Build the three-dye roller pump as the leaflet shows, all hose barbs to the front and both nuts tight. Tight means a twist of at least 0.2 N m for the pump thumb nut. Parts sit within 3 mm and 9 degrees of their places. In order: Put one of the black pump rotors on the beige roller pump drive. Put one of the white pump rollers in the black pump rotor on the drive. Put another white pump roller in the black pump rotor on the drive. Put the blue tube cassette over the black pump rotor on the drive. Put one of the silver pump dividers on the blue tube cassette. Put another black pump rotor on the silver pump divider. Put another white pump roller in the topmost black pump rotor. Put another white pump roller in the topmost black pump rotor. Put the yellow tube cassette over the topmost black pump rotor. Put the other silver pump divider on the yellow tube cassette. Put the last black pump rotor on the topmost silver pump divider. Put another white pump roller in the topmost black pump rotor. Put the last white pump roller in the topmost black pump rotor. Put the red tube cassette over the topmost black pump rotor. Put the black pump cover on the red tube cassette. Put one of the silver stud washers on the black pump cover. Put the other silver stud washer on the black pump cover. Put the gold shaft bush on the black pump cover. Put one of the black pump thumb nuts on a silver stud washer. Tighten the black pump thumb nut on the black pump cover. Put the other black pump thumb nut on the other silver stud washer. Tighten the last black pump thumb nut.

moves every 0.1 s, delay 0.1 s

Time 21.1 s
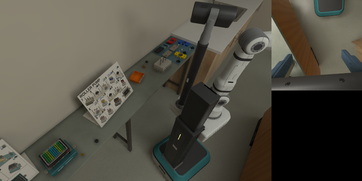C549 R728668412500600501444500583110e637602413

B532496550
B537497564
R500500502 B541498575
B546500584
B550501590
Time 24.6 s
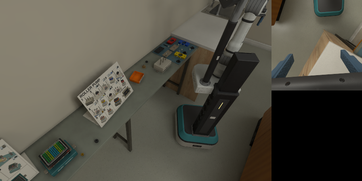C549 R745669581500600500401500511102e686602511

R452528515500489500460
R451529513500488500460
R450530513501487501460
R451531514501485501463
R451532514500484501500
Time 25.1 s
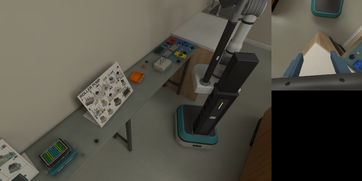C549 R721682588500600500400500492057e684602507

R451532513500484500500
R451532513500483501500
R452533513500483501500
R452534514500482501500
R452534514501482501500
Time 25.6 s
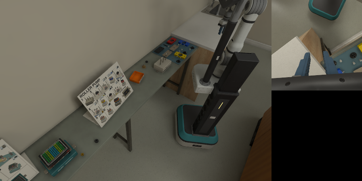C549 R697699595500600499407500464029e686602512

R452534513501482501500
R453534512500483501500
R453535513500483500500
R453536514501484501500
R453536513501484501500
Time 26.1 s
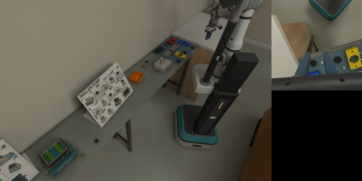C549 R673716602501600499422500438029e684604528

R454536513500485501500
R455537513500486501500
R456538513500487501500
R458538512501489501500
R461538511501491500500
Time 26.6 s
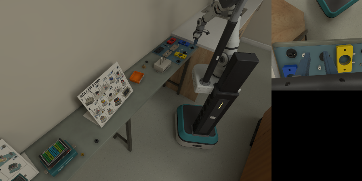C549 R650735608500600499440500420029e672610548

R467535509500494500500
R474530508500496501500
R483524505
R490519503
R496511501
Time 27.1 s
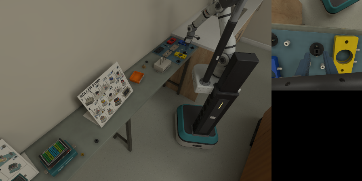C549 R635751613500600500449500414029e660620562

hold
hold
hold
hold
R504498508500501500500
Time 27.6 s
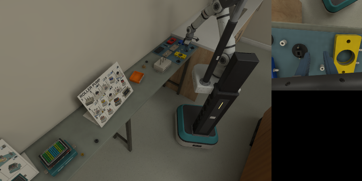C549 R634754613500600500449500414029e659621563

R509497516500502500500
R512500522500503500500
R512505522500503500500
R509509517
R506509511500501499500
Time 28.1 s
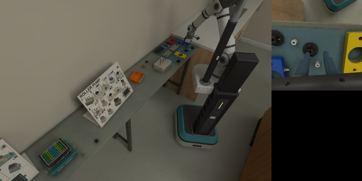C549 R638754620500600500446500416029e661623568

R503506505
hold
hold
hold
R500505500
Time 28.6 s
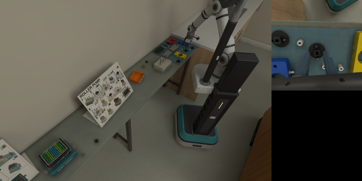C549 R640757623500600500445500417029e661626571

R500510500
R500511499
R500509499
R500506500
R500504500
